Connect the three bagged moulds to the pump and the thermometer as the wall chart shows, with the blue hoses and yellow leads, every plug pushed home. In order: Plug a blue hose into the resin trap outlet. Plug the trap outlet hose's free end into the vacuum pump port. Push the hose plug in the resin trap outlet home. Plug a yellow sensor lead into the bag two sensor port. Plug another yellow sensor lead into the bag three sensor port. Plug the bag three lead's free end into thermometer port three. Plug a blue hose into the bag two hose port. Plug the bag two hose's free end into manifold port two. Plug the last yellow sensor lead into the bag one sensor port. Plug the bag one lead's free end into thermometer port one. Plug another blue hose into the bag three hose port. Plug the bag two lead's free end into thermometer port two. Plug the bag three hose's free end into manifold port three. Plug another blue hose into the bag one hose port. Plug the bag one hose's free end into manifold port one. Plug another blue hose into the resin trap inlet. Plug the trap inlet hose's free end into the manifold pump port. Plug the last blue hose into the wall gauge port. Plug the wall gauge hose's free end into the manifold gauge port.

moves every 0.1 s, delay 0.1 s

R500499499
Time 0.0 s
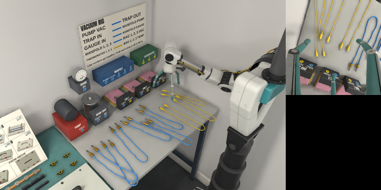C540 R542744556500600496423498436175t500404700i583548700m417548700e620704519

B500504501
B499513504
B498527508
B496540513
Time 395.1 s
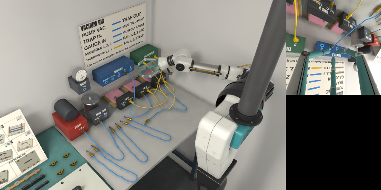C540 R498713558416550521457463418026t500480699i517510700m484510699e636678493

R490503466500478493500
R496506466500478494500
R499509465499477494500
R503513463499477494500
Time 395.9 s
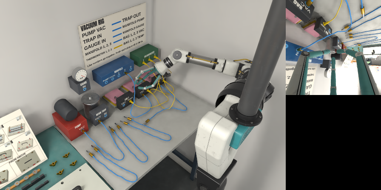C540 R498721533424562480497466406026t500480699i517510700m484510699e630673498

R514528467500478494500
R515530470500479494500
R516532473500480494500
R517537474500482494500
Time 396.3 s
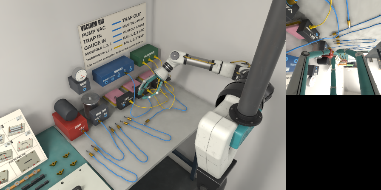C540 R503731523436567463517466408026t500480699i517510700m484510699e627676498

R519542475500484495500
R519549476500485495500
R517552479500486496500
R511550485500488496500e479516496
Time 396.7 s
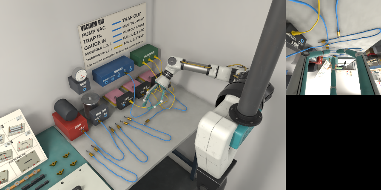C540 R510746515447570452532464412026t500480699i517510700m484510699e623680496

R506544491500491497500
R502534496501494498500
R501525498501496499500
R501515499
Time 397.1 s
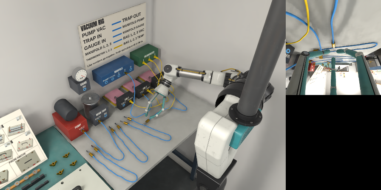C540 R513760512455571446540463416026t500480699i517510700m484510699e617685495

hold
R500501499
hold
hold
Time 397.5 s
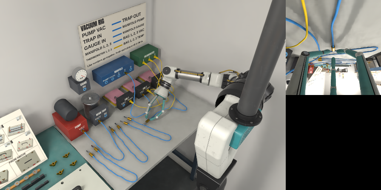C540 R513763512456572446541463417026t500480699i517510700m484510699e615687494

R499500498
R499503498500499500500
R498506497500497500500
R497508497500496500500t500501500i499499500m501500500
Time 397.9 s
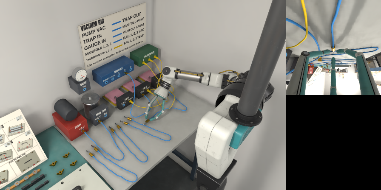C540 R513764512456572446542463417026t500480699i517510700m484510699e614687494

R497509497t500504499i495497498m505497498
R498509497500498499500t500501500i499499500m501499500
R499507498t500502499i497498499m503498499
R499505498t500505499i493496498m507496498
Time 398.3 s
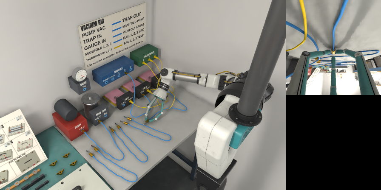C540 R512767511458572444544463419021t500483699i514508699m486508699e610689494

R500504499t500500501i501501501m499501501
hold
R501501498t500497501i505502502m495503502
R501501498t500496501
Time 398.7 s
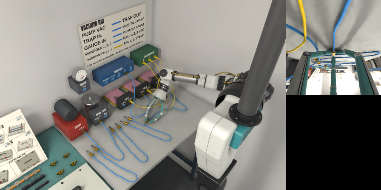C540 R512769512458572444544463419019t500485699i514509699m486508699e609689494

Rt500503501i496497500m504497500
hold
Rt500504501m505497500
Rt500501499i497497498m502499499
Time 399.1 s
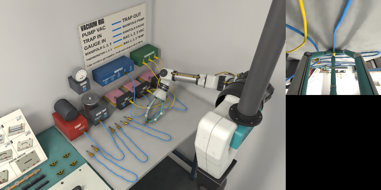C540 R512769512458572444544463419014t500487700i512509700m489506700e609689494

Rt500505498i492493496m506497497
Rt500506498i490492496m507496497
Rt500506498i491493497
Ri492493497
Rm507497498
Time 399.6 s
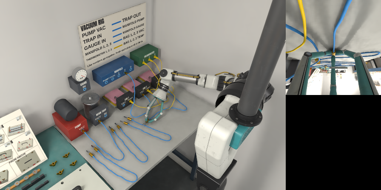C540 R512769512458572444544463419012t500488699i511508699m490505699e609689494

hold
hold
R501499498
R501497498
R501493498
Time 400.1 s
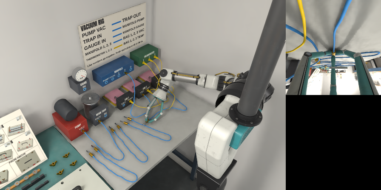C540 R512769512458572444544463419012t500488699i511508699m490505699e609689494

R500490498t500505498i494493497m505499498
R500488498t500504499i495493498m501500500
R500487498
R500489498m499501501
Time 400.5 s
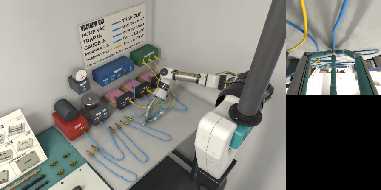C540 R512766511459572444544462419011t500487699i512508700m493504698e610689494

R500491498
hold
hold
R500498499
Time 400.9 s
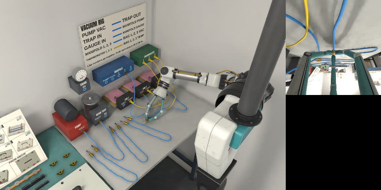C540 R512764511459572444544462419011t500487699i511508700m492505699e611688495

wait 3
R500493498t500506498i495493497m499499500
R500487498500502500500
R500479500500505501500
R500474503500508501500
